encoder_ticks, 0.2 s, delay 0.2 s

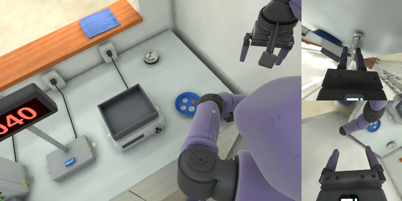R joints 135 -9 -86 45 -57 115 -117, 322 64 418, 0 0 -100, 0 100 0, 68. L joints 74 5 -113 65 67 -109 14, 348 134 20, -10 77 -63, -83 -42 -38, 20. Torso joints 405. Camera -67 166 827, 46 27 -85, 27 -95 -15
3584,1945,1068,2559,1402,3358,717,68,2893,2106,766,2784,2814,803,2204,20,405

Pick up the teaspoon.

3584,1945,1068,2559,1402,3358,717,68,2893,2106,767,2783,2814,803,2202,2,405
